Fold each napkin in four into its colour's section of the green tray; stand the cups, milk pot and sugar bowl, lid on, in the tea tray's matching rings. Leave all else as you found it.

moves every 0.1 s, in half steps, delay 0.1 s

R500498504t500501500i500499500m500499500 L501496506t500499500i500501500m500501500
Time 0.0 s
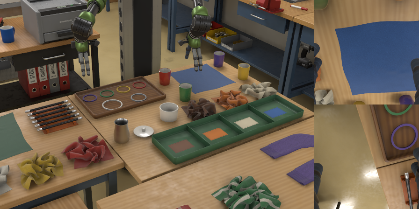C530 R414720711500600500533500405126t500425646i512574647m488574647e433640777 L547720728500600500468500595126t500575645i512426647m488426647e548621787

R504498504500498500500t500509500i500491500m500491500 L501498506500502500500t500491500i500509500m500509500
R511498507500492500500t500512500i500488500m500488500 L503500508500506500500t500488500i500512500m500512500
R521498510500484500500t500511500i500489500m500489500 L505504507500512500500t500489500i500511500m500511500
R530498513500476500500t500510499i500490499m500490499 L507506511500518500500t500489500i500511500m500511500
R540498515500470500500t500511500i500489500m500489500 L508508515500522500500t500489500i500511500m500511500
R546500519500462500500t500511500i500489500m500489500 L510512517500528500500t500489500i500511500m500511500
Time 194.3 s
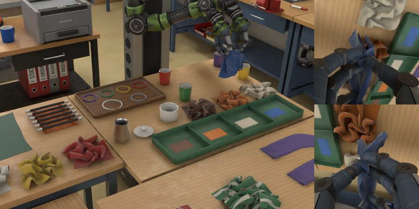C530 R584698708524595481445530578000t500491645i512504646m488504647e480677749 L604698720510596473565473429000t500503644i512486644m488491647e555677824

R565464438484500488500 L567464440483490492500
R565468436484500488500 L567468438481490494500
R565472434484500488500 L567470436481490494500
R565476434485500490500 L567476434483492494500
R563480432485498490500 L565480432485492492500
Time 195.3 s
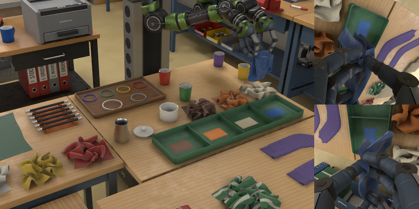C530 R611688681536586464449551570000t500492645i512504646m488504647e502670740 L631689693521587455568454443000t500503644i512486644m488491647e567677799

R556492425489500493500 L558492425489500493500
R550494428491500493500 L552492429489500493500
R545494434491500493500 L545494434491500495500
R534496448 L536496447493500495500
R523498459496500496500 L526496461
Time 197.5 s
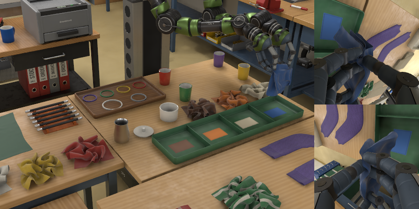C530 R626696660540580456452559565000t500492645i512504646m488504647e515670731 L646696673525581448566446447000t500503644i512486644m488491647e577681783

R496556502e500558498 L498556500e502558498
R496556502e502558498 L498556500e502558498
R496554500e502558498 L498554502e502558498
R496546500e502556498 L498546502e502558496
R496528500e502542498 L498530502e502542496
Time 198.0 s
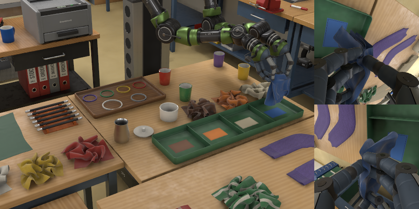C530 R626708661540580456452559565000t500492645i512504646m488504647e515681731 L646708673526581448565446447000t500503644i512486644m488491647e577693783

hold
hold
hold
hold
hold
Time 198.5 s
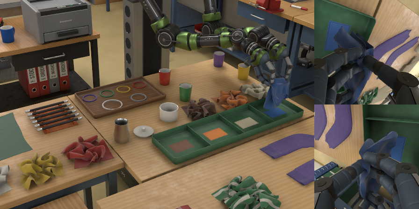C530 R625711661540580456453559565000t500492645i512504646m488504647e515687731 L646712673526581448565446447000t500503644i512486644m488491647e577698783

R502502496498500498500 L502500496498500498500
R505504493 L503502492496500498500
R509506487493500495500 L508506485492498497500
R512510482491500493500 L510508483489498495500
R512516480489500491500 L512514479487498491500
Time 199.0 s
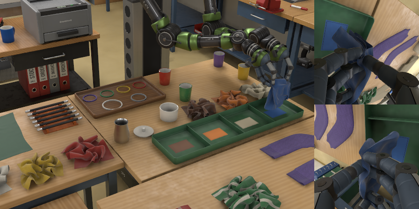C530 R627712659541579455453561564000t500492645i512504646m488504647e516686730 L647713671527580446565444449000t500503644i512486644m488491647e577698783

R514520480489498491500 L510518479487500491500
R510526483489498491500 L510524481485500492500
R508530485487498491500 L508528485485500492500
R505534489487500491500 L505534489485500492500
R503536494487500491500 L501538494487500491500
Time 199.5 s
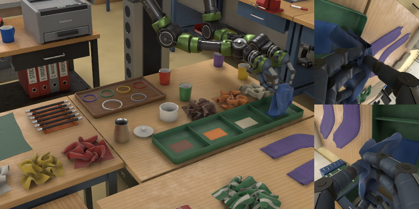C530 R630717655546573449457569558000t500492645i512504646m488504647e517685729 L649717667531573439562436455000t500503644i512486644m488491647e577698783

R500538498489500493500 L500538498489500493500
R496536504491500493500 L496536502491500493500
R493534511493498495500 L491534509493502495500
R490532515 L487532514496502496500
R486528520496500498500 L486528520496500498500
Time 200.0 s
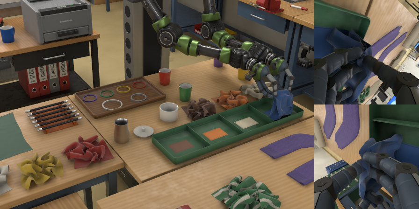C530 R630725655549567444460574554000t500492645i512504646m488504647e517685730 L649725667534567434559430459000t500503644i512486644m488491647e576699785

R484524522496500498500 L486524522496500498500
R484520522 L486520522
R488514518498500498500 L488514518498500498500
R491506511
hold
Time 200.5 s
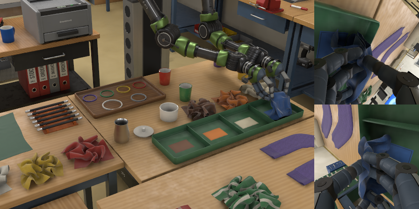C530 R628729659550565443460576552000t500492645i512504646m488504647e515687732 L647729670534565433558429461000t500503644i512486644m488491647e573700789

hold
hold
hold
hold
hold
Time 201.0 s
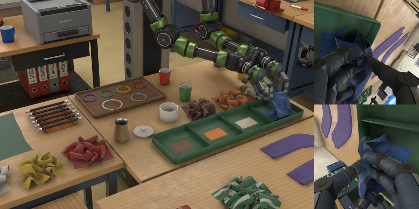C530 R628730659550565443460576552000t500492645i512504646m488504647e514688732 L647730671534565433558429461000t500503644i512486644m488491647e573700790

hold
R496498500 L496496500
hold
hold
R496496502 L498496502
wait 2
R496498500
R496494500 L498494500
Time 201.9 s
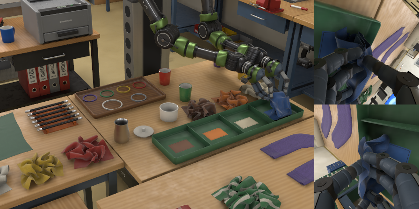C530 R627729659550565443460576552000t500492645i512504646m488504647e514688732 L646729671534565433558429461000t500503644i512486644m488491647e573700790

R498488500 L498486500
R498478498502500500500 L500476498502500500500
R500468498 L500466498502500502500
R501460494504500502500 L502460496504500502500
R503454492504500504500 L503456492504500504500
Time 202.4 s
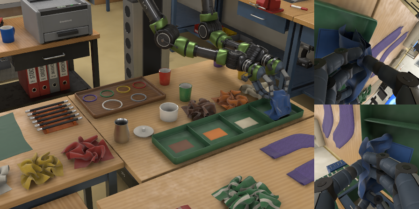C530 R627726659550566443460575553000t500492645i512504646m488504647e514688732 L647726670534566433559429460000t500503644i512486644m488491647e573700789

R505454487504500504500 L505456487504500504500
R506460485504500504500 L506462485504500504500
R510470481 L510472481504500504500
R513478476504500502500 L513480476504500502500
R516486468504500502500 L519486470504500502500
